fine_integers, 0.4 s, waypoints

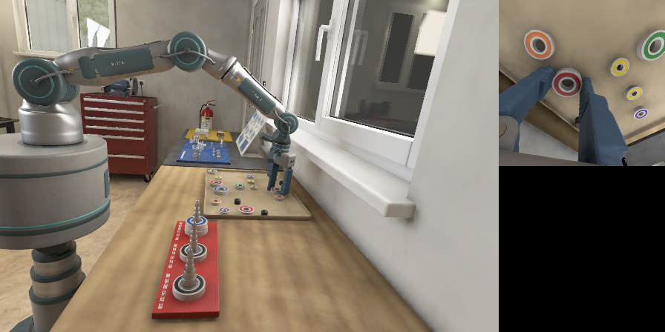R 696 -243 817, -2 10 -99, -25 96 10, 47. Base. Camera 116 -991 1156, 51 81 -27, 86 -51 9
69649,-24313,81732,3921,-31031,-1566,4650,0,0,0

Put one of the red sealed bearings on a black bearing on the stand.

69548,-24430,83501,3918,-31019,-1584,3668,-1,-20,-1
